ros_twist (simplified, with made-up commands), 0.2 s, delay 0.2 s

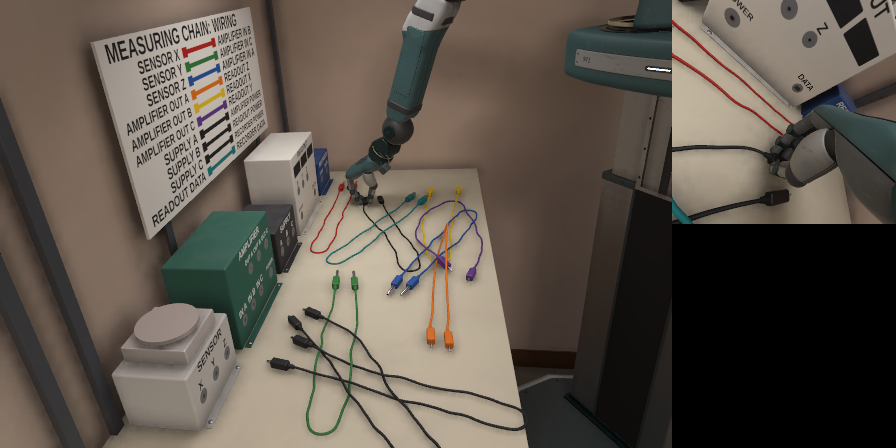R 351 -535 16, -13 -11 -99, 66 -76 0, 8, tips 14 32 124, 24 53 125, 5 58 124. Base. Camera 843 630 567, -30 -85 -44, -92 37 -9

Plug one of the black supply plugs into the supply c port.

twist: {linear: {x: 0.000, y: 0.000, z: 0.000}, angular: {x: 0.00, y: 0.00, z: 0.00}}
gripper: {position: 0.013}
thumb: {thumb_x: -0.009, thumb_y: -0.067, thumb_z: 0.016}
index: {index_x: 0.007, index_y: 0.041, index_z: 0.009}
middle: {middle_x: 0.000, middle_y: 0.036, middle_z: 0.009}
cmd_vel: {linear: {x: 0.000, y: 0.000}, angular: {z: 0.00}}
